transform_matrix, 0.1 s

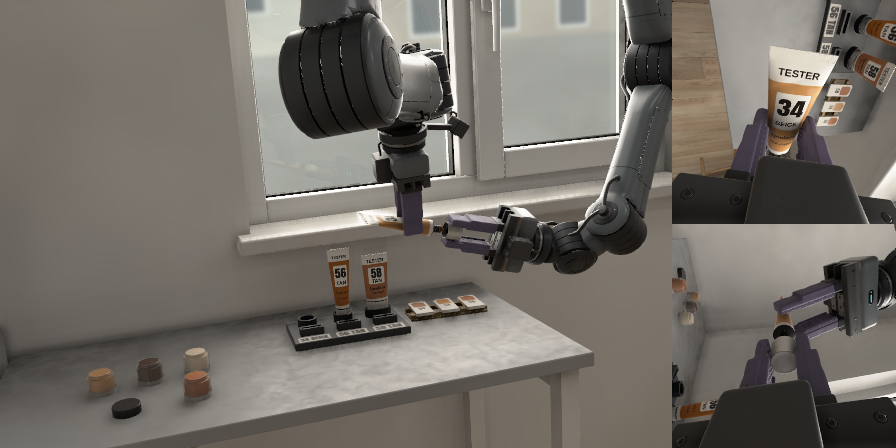R 165 -6 970, 38 89 26, -31 -14 94, 24. L 190 60 997, 21 -20 -96, 85 -45 28, 31. Base. Camera -583 739 1211, 80 -56 -20, -59 -81 -8
right matrix: -0.871 -0.312 0.380 0.165 0.437 -0.140 0.888 -0.006 -0.224 0.940 0.259 0.970; gripper: 0.024
left matrix: 0.487 0.849 0.207 0.190 0.870 -0.449 -0.203 0.060 -0.079 0.279 -0.957 0.997; gripper: 0.031
base: 0.000 0.000 0.000

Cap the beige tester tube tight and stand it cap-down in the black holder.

right matrix: -0.874 -0.310 0.375 0.169 0.433 -0.143 0.890 0.005 -0.222 0.940 0.259 0.974; gripper: 0.000
left matrix: 0.487 0.849 0.206 0.190 0.870 -0.450 -0.203 0.060 -0.079 0.278 -0.957 0.996; gripper: 0.000
